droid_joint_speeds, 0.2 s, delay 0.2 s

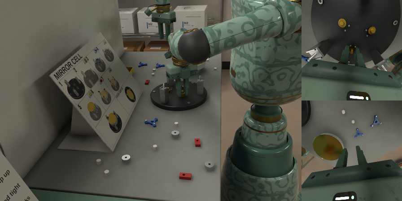R joints 103 73 -99 122 -123 106 -30, 384 -334 157, 0 0 -100, 72 -70 0, 27. L joints 88 18 -104 111 104 -92 48, 357 32 40, 0 0 -100, -97 -26 0, 17. Torso joints 369. Base. Camera 494 1086 587, -1 -88 -48, -100 5 -8

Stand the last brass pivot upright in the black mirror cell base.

[0.00, -0.01, 0.00, -0.01, 0.00, 0.00, 0.00, 0.76, -0.03, 0.00, 0.00, -0.04, -0.03, 0.01, -0.04, 1.00, 0.000, 0.000, 0.000, 0.00]
